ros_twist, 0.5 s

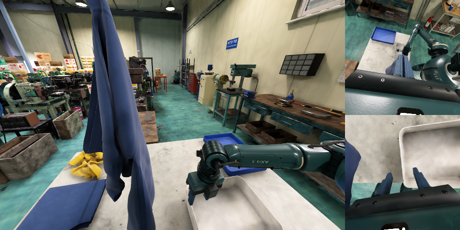R 359 -154 172, 4 11 -99, 15 -98 -10, 55. L 422 84 743, 0 -77 -64, -100 0 0, 3. Base. Head -10 24. Camera 121 -16 615, 90 -16 -41, -17 -98 0

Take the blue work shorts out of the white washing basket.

right_twist: {linear: {x: -0.007, y: 0.014, z: -0.053}, angular: {x: -0.19, y: 0.07, z: -0.24}}
right_gripper: {position: 0.055}
left_twist: {linear: {x: 0.000, y: 0.002, z: 0.000}, angular: {x: 0.00, y: 0.00, z: 0.00}}
left_gripper: {position: 0.000}
cmd_vel: {linear: {x: 0.000, y: 0.000}, angular: {z: 0.000}}
head: {pan: 0.00, tilt: 0.00}
